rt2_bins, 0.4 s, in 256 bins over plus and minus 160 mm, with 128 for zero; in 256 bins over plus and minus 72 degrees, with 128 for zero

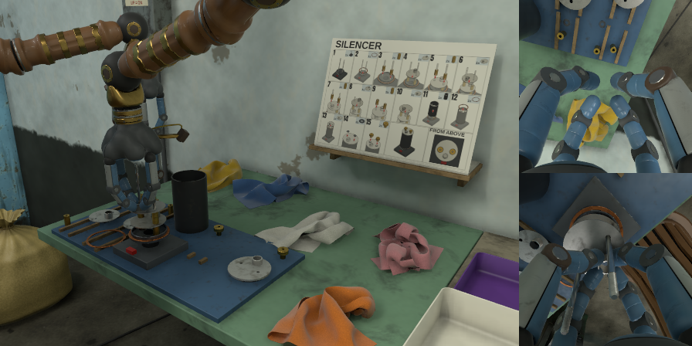R 500 2 147, 1 -4 -100, -100 1 -1, 15, tips 0 -16 178, 17 0 178, -1 18 178, -17 0 178. L 693 227 220, 0 0 -100, -87 50 0, 26, tips 0 22 179, 23 -1 178, 0 -23 179, -23 0 179. Base. Camera -64 -776 540, 74 58 -33, 61 -79 0

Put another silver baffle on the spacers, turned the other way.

0 128 128 128 128 128 128 235 128 113 136 151 127 143 127 150 142 106 127 142 128 128 128 128 128 128 222 128 128 128 128 128 128 128 128 128 128 128 128 128 128 128
